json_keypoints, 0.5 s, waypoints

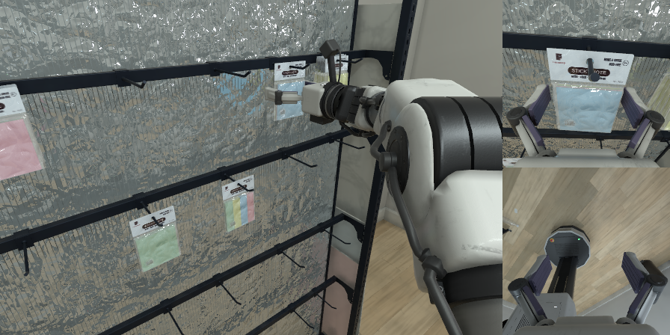R 564 -248 1172, 0 0 -100, 0 -100 0, 96. L 864 415 1231, 71 71 0, 71 -71 0, 96. Camera 168 375 1383, 88 15 -44, 16 -99 -2
{"right": {"points": [564.1, -247.8, 1291.9, 563.9, -189.8, 1171.9, 563.9, -305.8, 1171.9]}, "left": {"points": [778.9, 330.4, 1232.0, 904.6, 374.6, 1231.4, 822.4, 456.4, 1231.5]}}

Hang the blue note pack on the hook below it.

{"right": {"points": [563.9, -247.7, 1292.0, 563.7, -189.7, 1172.0, 563.6, -305.7, 1172.1]}, "left": {"points": [780.7, 333.0, 1231.9, 905.2, 378.1, 1232.0, 826.1, 457.4, 1231.9]}}
